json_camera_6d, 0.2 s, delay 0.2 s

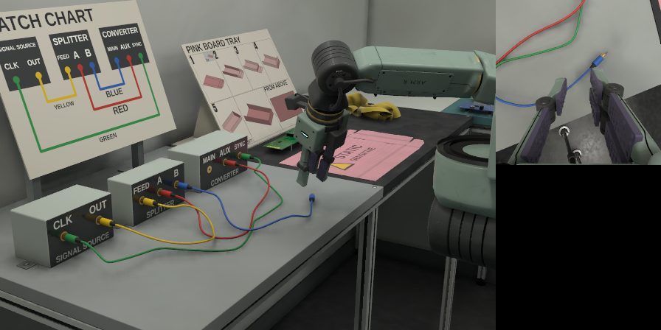R 119 14 1263, -9 70 70, 75 -42 52, 28. Camera 489, 0 -95 -31
{"arm": {"position": [0.119, 0.014, 1.263], "rotation": [-0.658, -0.574, 0.487, 0.747, -0.417, 0.518], "gripper": 0.028}}

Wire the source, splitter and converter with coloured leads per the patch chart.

{"arm": {"position": [0.127, 0.013, 1.283], "rotation": [-0.400, -0.677, 0.618, 0.914, -0.249, 0.320], "gripper": 0.028}}
